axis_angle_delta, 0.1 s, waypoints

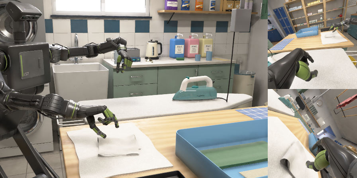R 757 -263 80, 57 19 -80, 52 67 53, 27, tips 15 17 125, 15 76 125, 7 43 74, -10 40 66, -21 39 59. L 470 323 184, -5 -46 -89, -91 38 -14, 17, tips 15 -24 124, 15 -69 125, 6 -43 74, -10 -40 66, -21 -39 60. Camera 1248 -1046 462, -44 87 -24, 89 45 1

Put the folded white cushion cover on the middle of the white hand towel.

right position: -0.6 0.6 0.5; rotation: 0.36 0.30 -0.88 10.6; gripper: 2.8; thumb: 0.0 -0.1 0.0; index: 0.0 0.0 0.0; middle: 0.0 0.0 0.0; ring: 0.0 0.0 0.0; little: 0.0 0.0 0.0
left position: 0.0 0.0 0.0; rotation: 0.63 -0.57 0.53 0.1; gripper: 1.6; thumb: 0.0 0.0 0.0; index: 0.0 0.0 0.0; middle: 0.0 0.0 0.0; ring: 0.0 0.0 -0.2; little: 0.0 0.0 -0.1
